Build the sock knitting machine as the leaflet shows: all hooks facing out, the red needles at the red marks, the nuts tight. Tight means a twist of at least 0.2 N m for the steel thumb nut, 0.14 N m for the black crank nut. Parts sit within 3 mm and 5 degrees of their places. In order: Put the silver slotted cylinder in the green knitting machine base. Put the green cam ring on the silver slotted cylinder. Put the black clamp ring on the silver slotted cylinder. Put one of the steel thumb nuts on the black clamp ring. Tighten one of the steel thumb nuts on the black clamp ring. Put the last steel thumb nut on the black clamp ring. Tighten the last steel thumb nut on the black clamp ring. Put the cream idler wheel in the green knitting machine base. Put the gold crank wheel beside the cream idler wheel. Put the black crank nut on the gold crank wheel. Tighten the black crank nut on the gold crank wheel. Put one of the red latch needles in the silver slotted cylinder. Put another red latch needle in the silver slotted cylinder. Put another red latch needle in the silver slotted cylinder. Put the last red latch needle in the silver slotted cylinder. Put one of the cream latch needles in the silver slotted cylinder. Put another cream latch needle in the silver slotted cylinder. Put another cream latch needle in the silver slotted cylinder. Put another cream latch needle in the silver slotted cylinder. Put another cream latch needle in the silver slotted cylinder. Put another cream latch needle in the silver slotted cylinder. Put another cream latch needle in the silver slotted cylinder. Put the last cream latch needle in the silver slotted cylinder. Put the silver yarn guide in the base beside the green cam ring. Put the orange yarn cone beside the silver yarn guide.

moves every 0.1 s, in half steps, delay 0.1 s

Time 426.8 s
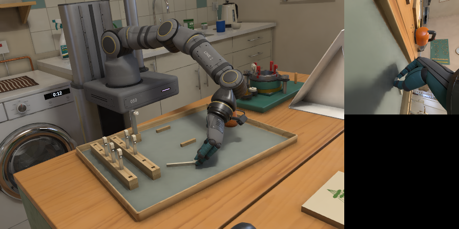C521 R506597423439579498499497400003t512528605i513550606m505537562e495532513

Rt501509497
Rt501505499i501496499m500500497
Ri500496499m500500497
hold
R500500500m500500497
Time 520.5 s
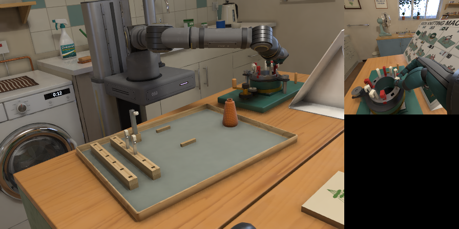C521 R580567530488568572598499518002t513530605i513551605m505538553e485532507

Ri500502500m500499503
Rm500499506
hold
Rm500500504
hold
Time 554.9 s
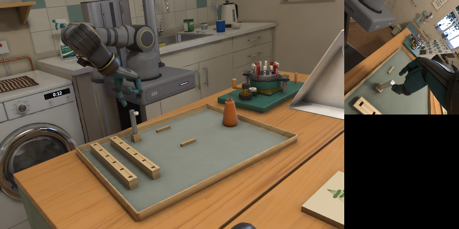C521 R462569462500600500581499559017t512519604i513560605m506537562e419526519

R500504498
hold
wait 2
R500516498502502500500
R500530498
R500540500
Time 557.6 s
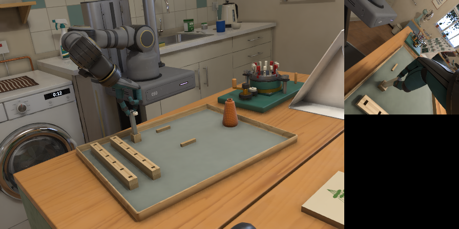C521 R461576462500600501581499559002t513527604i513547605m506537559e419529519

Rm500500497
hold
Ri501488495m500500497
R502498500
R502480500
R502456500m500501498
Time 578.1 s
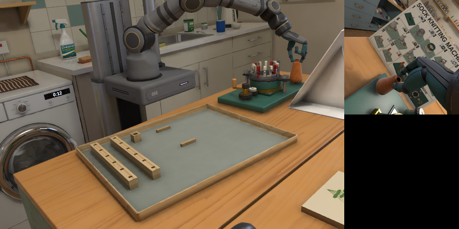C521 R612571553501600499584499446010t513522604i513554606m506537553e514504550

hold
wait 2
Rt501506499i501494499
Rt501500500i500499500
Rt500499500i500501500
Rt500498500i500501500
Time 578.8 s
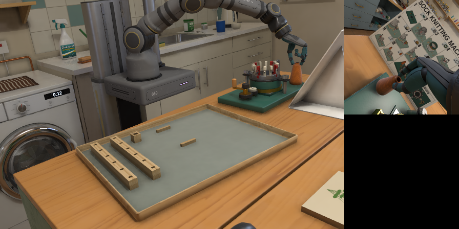C521 R612573553501600499584499446011t513522605i513554606m506537553e514505550

Rt500498500i500502500
Rt500497500i500503500
Rt500494500i500507499m500500503
Rt500495500m500500505
Rt500498500i500504499m500499506
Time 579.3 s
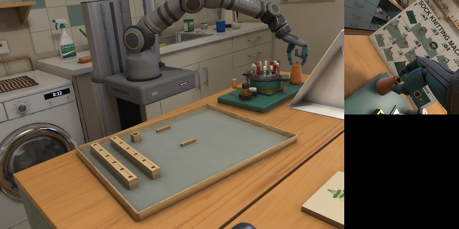C521 R612573553501600499584499446019t513517605i513560606m506537555e514505550

Rt500501500i500501500m500500505
Rm500500504
hold
hold
R498482498m500500501
R496462498t500499500i500501500
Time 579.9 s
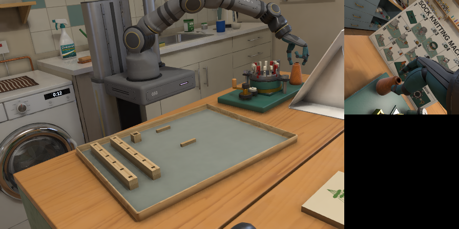C521 R612573553501600499584499446020t513516605i513562606m506536562e514505550

R492436498
R486420499t500498500i500502500
R466406502t500493500i500507500
R442400505t500498500i500502500e439434491
R408414505t500494500i500506500
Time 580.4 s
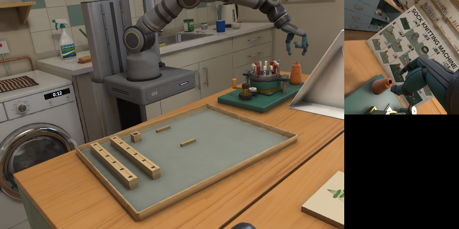C521 R610561553501600499584498446024t513514605i513565606m506536562e511500550

R384436507502500502500t500490500i500509500
R370466507t500486500i500513500
R370492509
R390512508
R418522507
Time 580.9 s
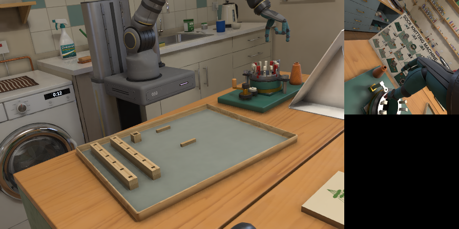C521 R590549555502600500584498446045t512500605i513579606m506536562e492483551

R450520503i500501500
R474514501
hold
hold
hold
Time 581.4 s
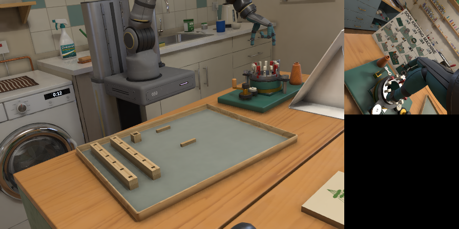C521 R579552556501600500584499446048t513498605i513581606m506536562e483478555

hold
hold
hold
hold
hold
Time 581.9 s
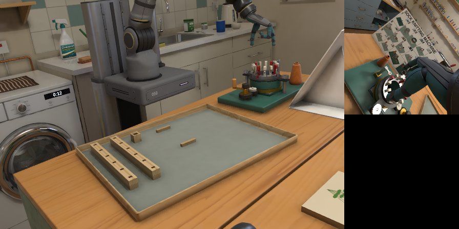C521 R579552556500600500584500446048t513498605i513581606m506536562e483478555

hold
hold
hold
hold
hold
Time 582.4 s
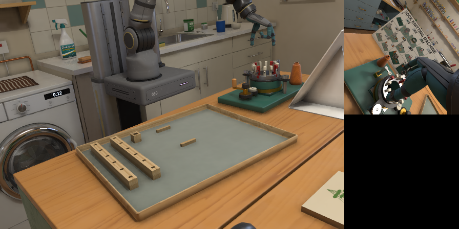C521 R579552556500600500584500446048t513498605i513581606m506536562e483478555

done
